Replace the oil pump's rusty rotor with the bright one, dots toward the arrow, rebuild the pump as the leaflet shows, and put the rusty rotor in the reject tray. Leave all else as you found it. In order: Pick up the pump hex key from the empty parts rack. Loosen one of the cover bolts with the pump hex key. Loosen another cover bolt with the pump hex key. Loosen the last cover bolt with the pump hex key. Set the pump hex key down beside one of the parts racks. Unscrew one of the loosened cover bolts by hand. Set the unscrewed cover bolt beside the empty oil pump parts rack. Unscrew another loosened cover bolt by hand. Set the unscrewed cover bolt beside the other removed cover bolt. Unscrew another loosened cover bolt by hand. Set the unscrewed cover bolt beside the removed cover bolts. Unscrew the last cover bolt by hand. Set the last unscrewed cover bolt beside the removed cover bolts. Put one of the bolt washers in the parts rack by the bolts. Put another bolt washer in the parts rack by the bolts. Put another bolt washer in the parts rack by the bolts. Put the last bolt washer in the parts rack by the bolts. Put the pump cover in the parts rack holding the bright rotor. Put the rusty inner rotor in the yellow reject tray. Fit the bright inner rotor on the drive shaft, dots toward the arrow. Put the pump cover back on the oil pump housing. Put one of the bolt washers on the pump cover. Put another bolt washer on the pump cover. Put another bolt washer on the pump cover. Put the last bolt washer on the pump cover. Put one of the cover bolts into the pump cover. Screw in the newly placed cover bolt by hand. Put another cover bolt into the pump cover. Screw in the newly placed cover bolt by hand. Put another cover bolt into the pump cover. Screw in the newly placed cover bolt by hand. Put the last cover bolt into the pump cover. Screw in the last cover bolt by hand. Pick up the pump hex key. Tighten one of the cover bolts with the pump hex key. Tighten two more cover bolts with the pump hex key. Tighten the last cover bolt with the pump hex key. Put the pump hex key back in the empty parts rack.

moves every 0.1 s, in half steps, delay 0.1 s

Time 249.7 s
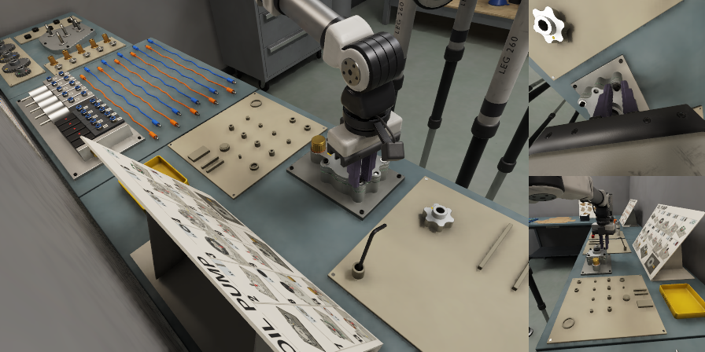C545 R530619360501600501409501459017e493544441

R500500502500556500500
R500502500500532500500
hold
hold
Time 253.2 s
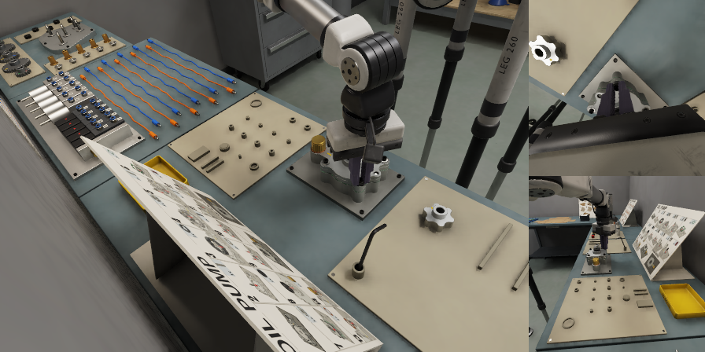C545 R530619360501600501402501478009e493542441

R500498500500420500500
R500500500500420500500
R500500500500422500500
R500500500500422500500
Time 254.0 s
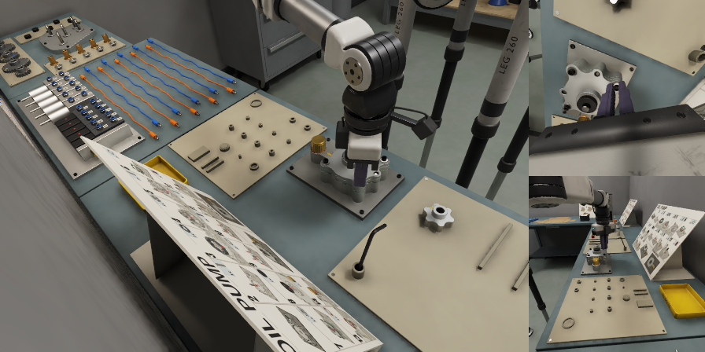C545 R530619360500600501485501401009e492548441

R500500500500420500500
R500500500500420498500
R500500500500422498500
R500500500500422500500
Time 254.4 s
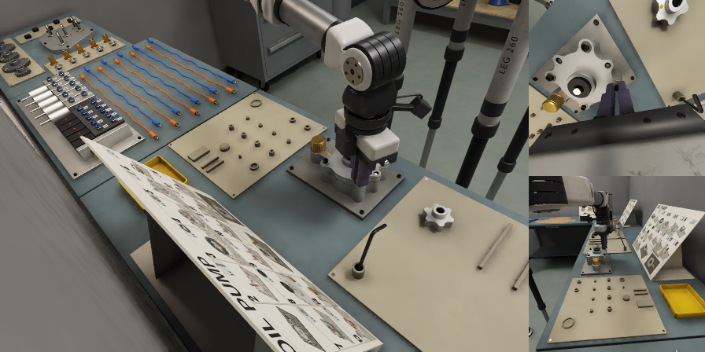C545 R530619360500600501543501410009e492550441

R500500500500420500500
R500500500500420500500
R500500500500422500500
R500500500500422500500
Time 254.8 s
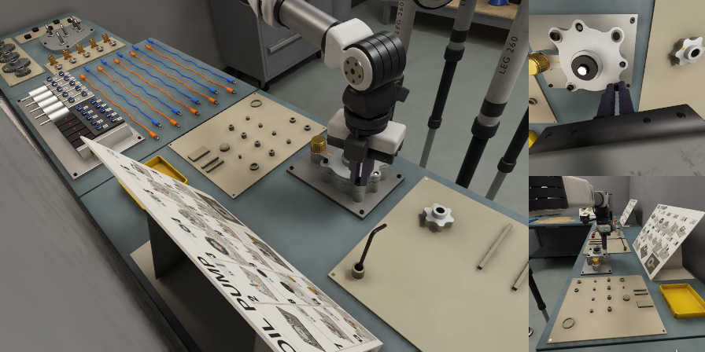C545 R530619360499600500587501450009e491552442

R500500500500420500500
R500500500500428500500
R500500500500458500500
hold
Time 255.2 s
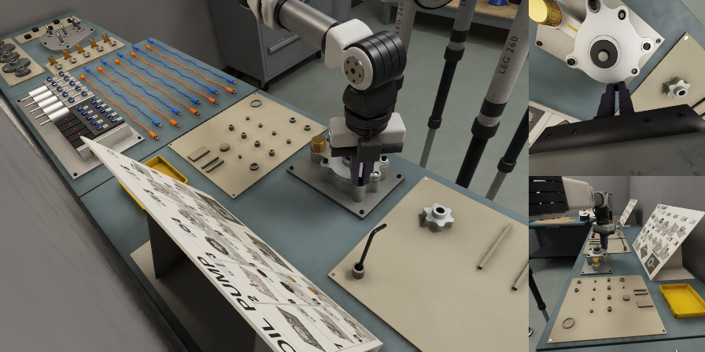C545 R530618361499600500600501502009e491554442

hold
R500500500500500500500
hold
hold
R500498500
hold
hold
R500500500
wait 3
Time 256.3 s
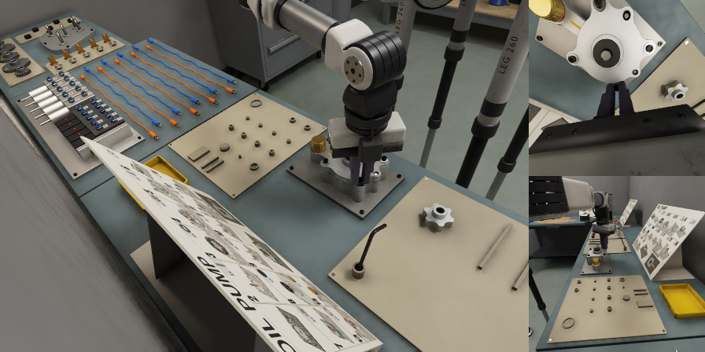C545 R530618361499600500600501504009e491554442

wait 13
R500500500500500500508
hold
hold
hold
hold
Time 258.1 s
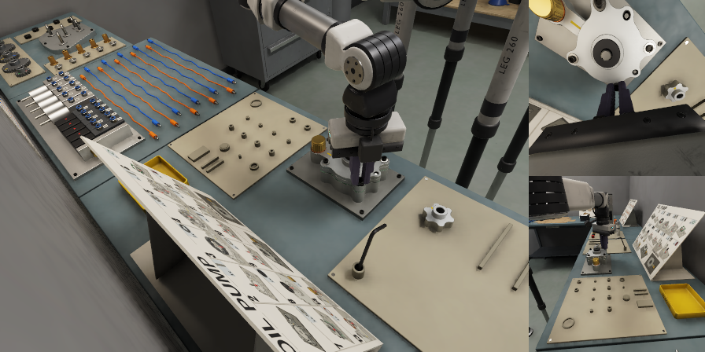C545 R530618361499600500600501504014e491554442

hold
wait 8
R500500500500514500500
R500500500500538500500
R500500500500556500500
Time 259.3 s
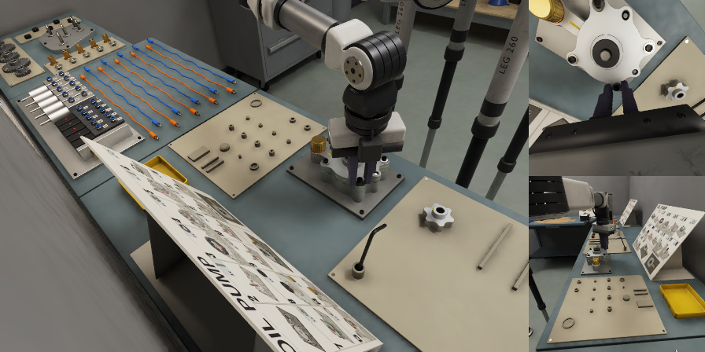C545 R530618361499600500600501500017e491554442

R500500500500562500500
R500500500500562500500
R500500500500560500500
R500500500500560500500
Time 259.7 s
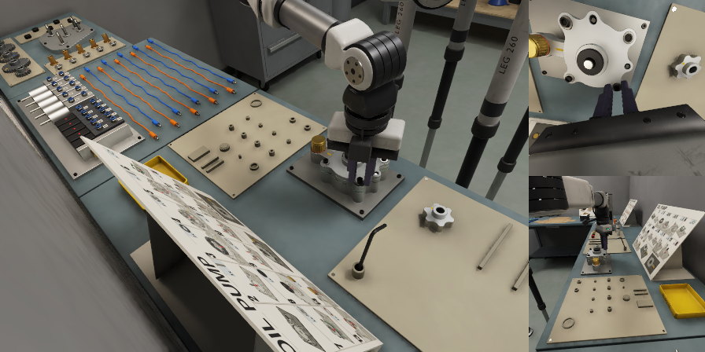C545 R530619361499600500590501457017e491552442

R500500500500562500500
R500500500500562500500
R500500500500560500500
R500500500500560500500
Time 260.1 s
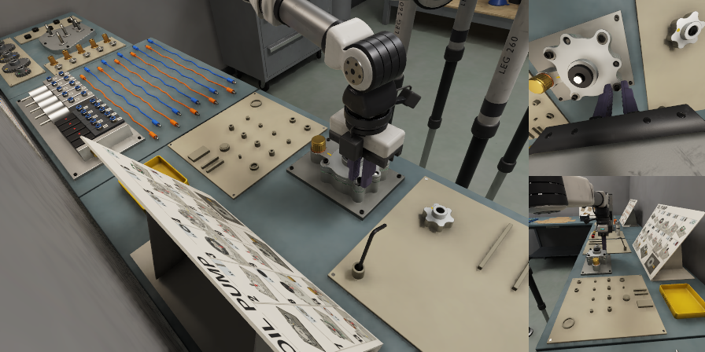C545 R530619360499600501561501421017e491551441

R500500500500562500500
R500500500500562500500
R498500500500560500500
R498500502500560500500
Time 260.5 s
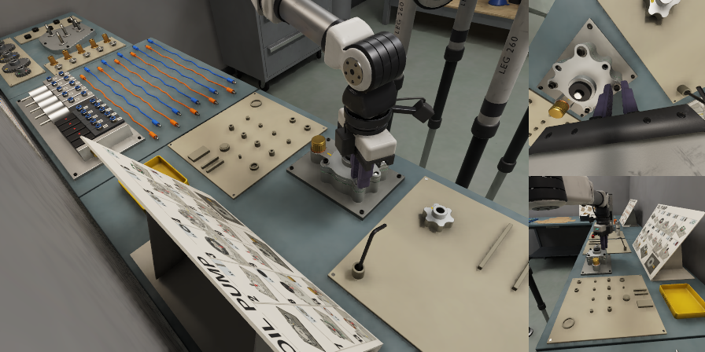C545 R530619360500600501519501402017e492549441

R500500502500562500500
R502500500500562500500
R502500498500560500500
R500500500500560500500
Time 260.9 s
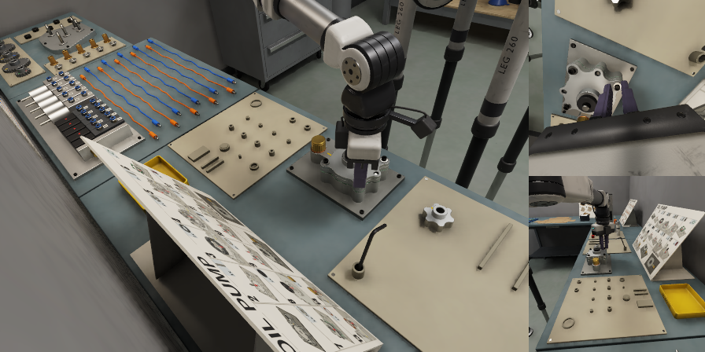C545 R530619361500600501473501404017e492547441

R500500500500562500500
R500500500500562500500
R500500500500562500500
R500498500500560500500
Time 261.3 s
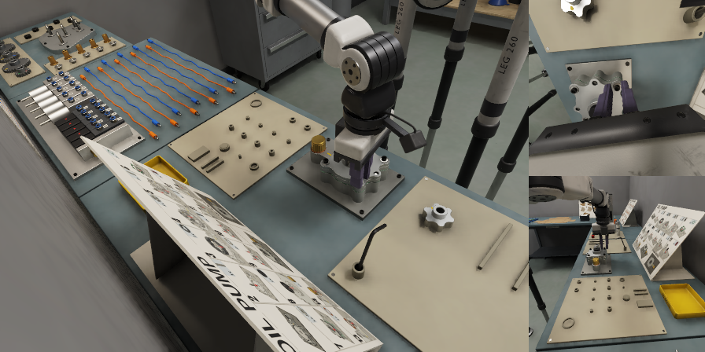C545 R530619360501600501433501426017e493544441

R500498500500560500500
R500500500500562500500
R500500500500562500500
R500500500500560500500
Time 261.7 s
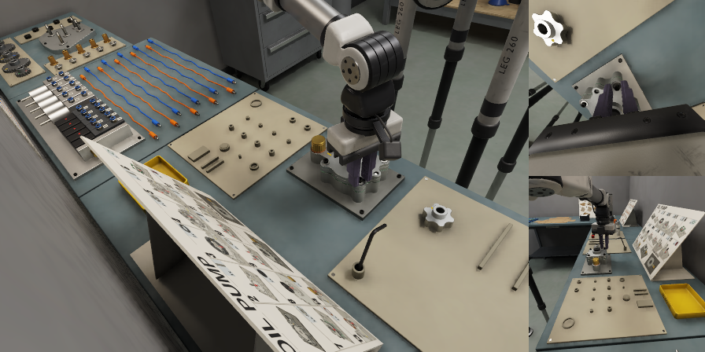C545 R530618360501600501407501464017e493542441

R500500500500546500500
R500500500500522500500
hold
hold
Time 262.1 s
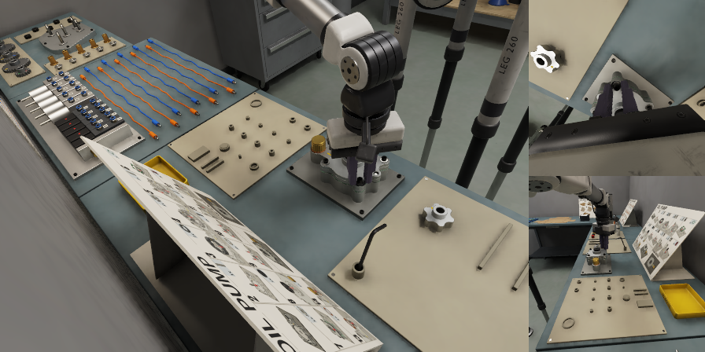C545 R530618360501600500400501496017e494540441

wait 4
R500500500500500500495
hold
hold
hold
R500500500500500500497
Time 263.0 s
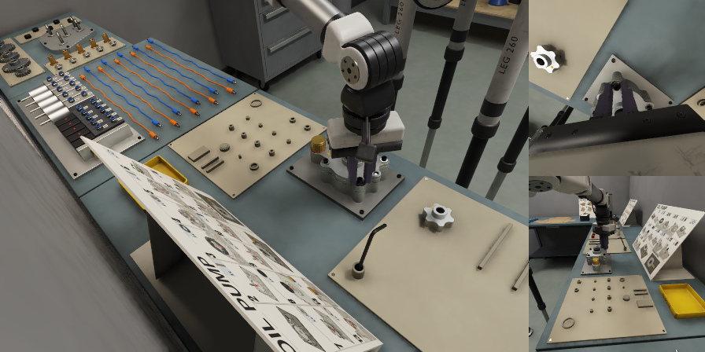C545 R530618360501600500400501496012e494540441

hold
R500500500500500500497
hold
hold
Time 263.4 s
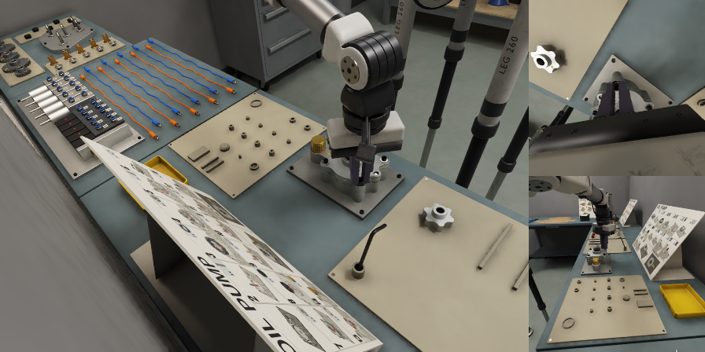C545 R530618360501600500400501496009e494540441

hold
hold
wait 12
R500500500500482500500
R500500498500452500500
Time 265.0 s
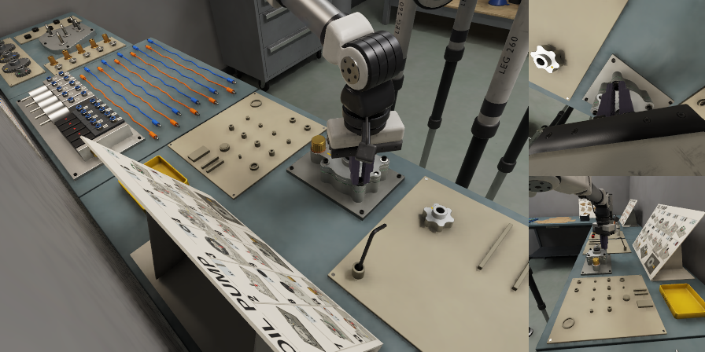C545 R530618360501600500400501494009e494540441

R500500498500430500500
R500500498500422500500
R500500500500420500500
R500500500500420500500
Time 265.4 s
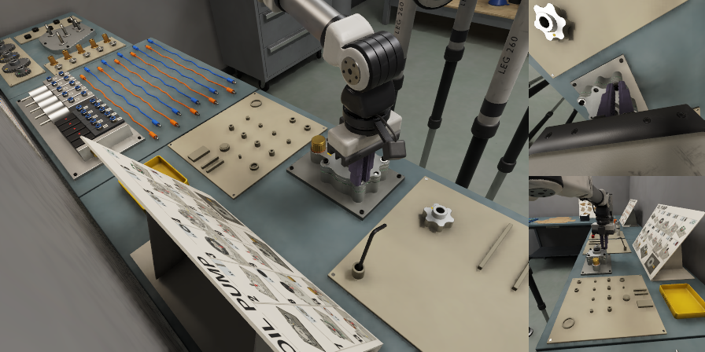C545 R530618360501600501416501445009e493542441

R500500500500420500500
R500500500500422500500
R500500500500422500500
R500500500500420498500
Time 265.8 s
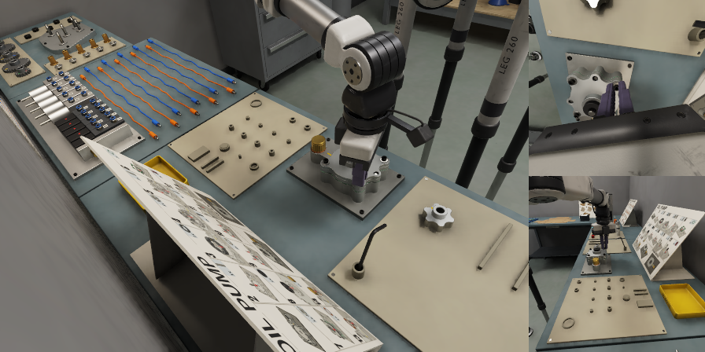C545 R530618360500600501462501408009e493545441

R500500500500420498500
R500500500500422500500
R500500500500422500500
R500500500500420500500
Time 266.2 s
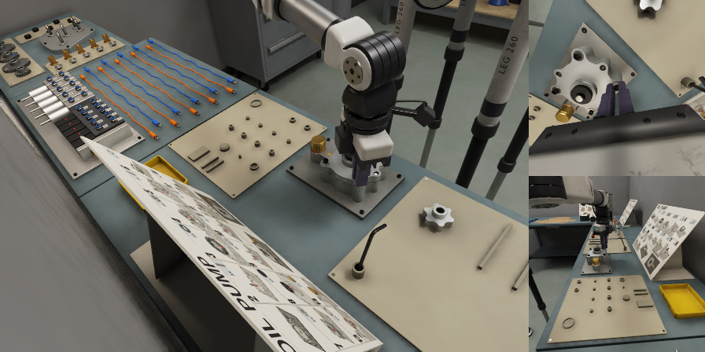C545 R530618360500600501520501402009e492548441

R500500500500420500500
R500500500500422500500
R500500500500422500500
R500500500500422500500
